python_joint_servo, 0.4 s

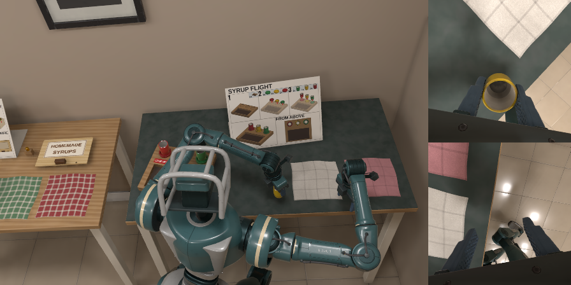R joints 107 85 -87 107 -82 108 -112, 362 -440 113, 0 0 -100, -70 -71 0, 70. L joints 113 -11 -96 87 103 -75 57, 354 -177 82, 16 -14 -98, -64 -77 1, 44. Torso joints 254. Base. Camera -608 -437 1547, 57 31 -76, 38 -92 -10
right.servo_j([1.865, 1.485, -1.517, 1.875, -1.436, 1.894, -1.949])
right.gripper.move(0.070)
left.servo_j([1.964, -0.195, -1.675, 1.512, 1.797, -1.302, 1.003])
left.gripper.move(0.044)
torso.move(0.254)
base.move(0.000, 0.000, 0.000)

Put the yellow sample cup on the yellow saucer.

right.servo_j([1.861, 1.488, -1.521, 1.880, -1.439, 1.885, -1.949])
right.gripper.move(0.080)
left.servo_j([2.017, -0.024, -1.656, 1.698, 1.819, -1.326, 1.106])
left.gripper.move(0.041)
torso.move(0.257)
